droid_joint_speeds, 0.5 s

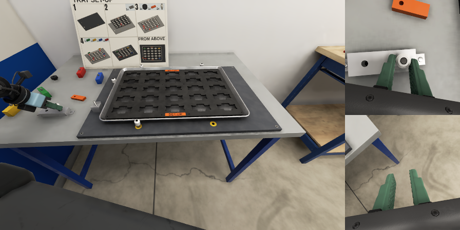R joints 25 73 25 125 -112 96 37, 436 -488 140, 48 -12 -87, -22 -98 1, 24. L joints 79 92 -62 91 -88 51 -3, 486 624 31, 49 0 -87, -1 -100 -1, 24. Torso joints 404. Base. Camera 192 17 432, 66 15 -73, 22 -98 0

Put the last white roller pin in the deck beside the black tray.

[0.00, 0.00, 0.00, 0.00, 0.00, 0.00, 0.00, 0.78, 0.02, 0.01, 0.04, 0.01, 0.00, 0.06, 0.00, 0.87, 0.000, 0.000, 0.000, 0.000]
